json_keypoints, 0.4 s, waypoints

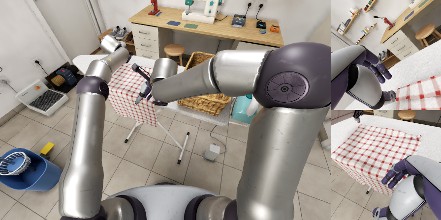R 472 113 970, -14 58 -80, 92 -22 -32, 54, tips 17 16 137, 26 87 138, 6 87 138, -15 87 134. L 843 263 949, 31 15 -94, -95 2 -31, 26, tips 17 -30 137, 24 -73 138, 5 -73 138, -14 -73 134. Camera 44 0 1436, 61 0 -79, -1 -100 0
{"right": {"points": [488.9, 42.6, 1066.4, 438.3, 121.0, 982.3, 506.6, 104.4, 958.5], "thumb": [16.6, 16.2, 136.6], "index": [25.7, 86.6, 137.9], "middle": [5.5, 87.1, 137.9], "ring": [-15.0, 87.4, 133.9]}, "left": {"points": [805.4, 244.9, 1062.1, 820.8, 263.0, 942.2, 864.5, 262.2, 956.5], "thumb": [16.6, -30.3, 136.7], "index": [24.4, -72.6, 137.9], "middle": [5.5, -73.0, 137.9], "ring": [-13.7, -73.0, 133.8]}}

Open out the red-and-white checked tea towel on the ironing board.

{"right": {"points": [474.4, 9.8, 969.4, 428.5, 121.4, 934.3, 489.4, 108.8, 893.5], "thumb": [16.7, 16.0, 136.6], "index": [25.5, 86.8, 138.0], "middle": [5.5, 87.1, 137.8], "ring": [-14.9, 87.4, 133.9]}, "left": {"points": [797.2, 249.7, 1065.6, 811.5, 262.4, 944.9, 855.6, 259.2, 958.6], "thumb": [16.8, -30.3, 136.7], "index": [24.5, -72.5, 137.9], "middle": [5.5, -72.9, 137.9], "ring": [-13.3, -73.2, 134.3]}}
